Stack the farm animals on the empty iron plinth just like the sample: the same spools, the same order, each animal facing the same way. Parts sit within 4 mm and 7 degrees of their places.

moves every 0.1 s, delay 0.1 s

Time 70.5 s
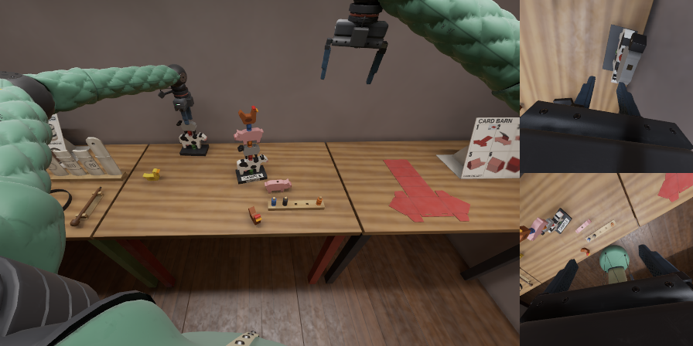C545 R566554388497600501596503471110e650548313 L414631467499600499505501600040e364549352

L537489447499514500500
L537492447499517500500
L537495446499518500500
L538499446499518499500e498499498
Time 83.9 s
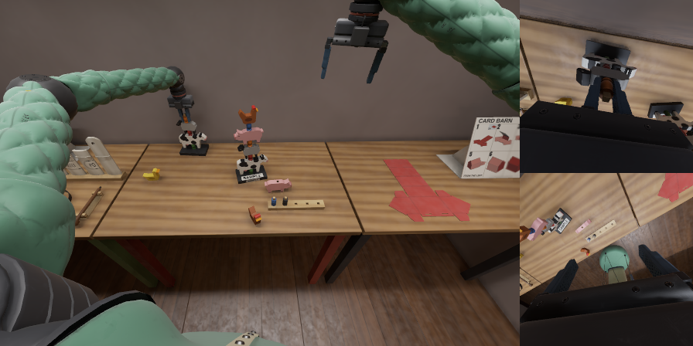C545 R566554388497600501596503471110e650548313 L407637482498600500600502497021e374553359

hold
hold
hold
L501500498500500500535
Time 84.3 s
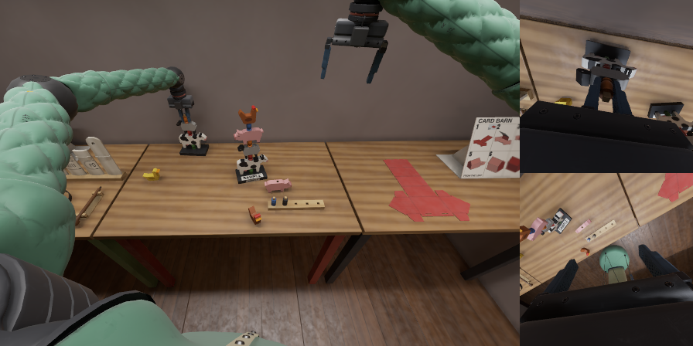C545 R566554388497600501596503471110e650548313 L407637482498600500600502497021e374553359

hold
hold
hold
L500497498
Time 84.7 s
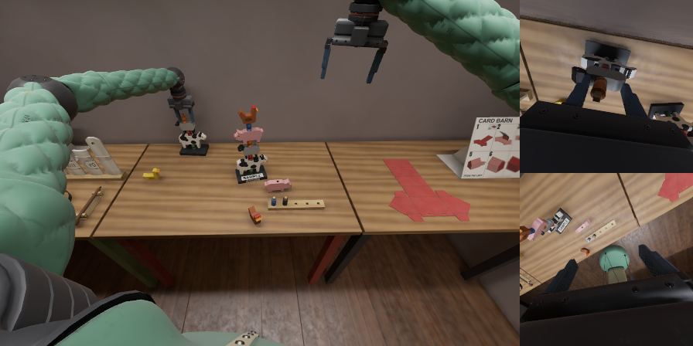C545 R566554388497600501596503471110e650548313 L407638482499600500600501497056e374554359

hold
L501493498e514502509
L501487499e515500510
L501477499e513497508
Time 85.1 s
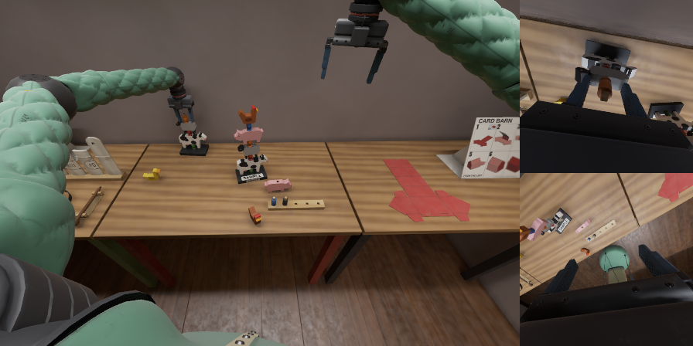C545 R566554388497600501596503471110e650548313 L407637482499600500600501497056e374553359

L500467498e510492505
L505463493
L514467486
L525476475
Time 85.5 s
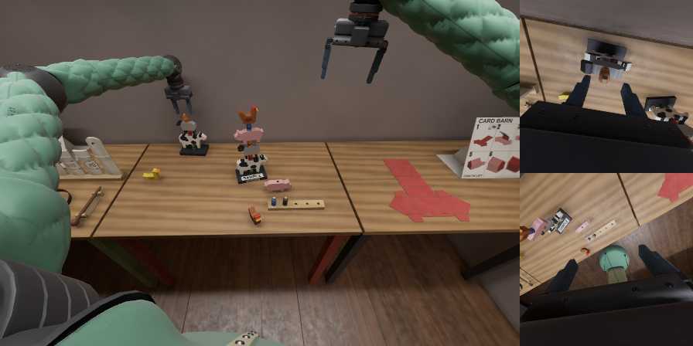C545 R566554387497600501596503471110e650548313 L409624480499600500600501497056e372547357

L534482465500501500500
L541487457500504500500e493495495
L542493454499509500500e495497496
L543499452499514500500e496498496
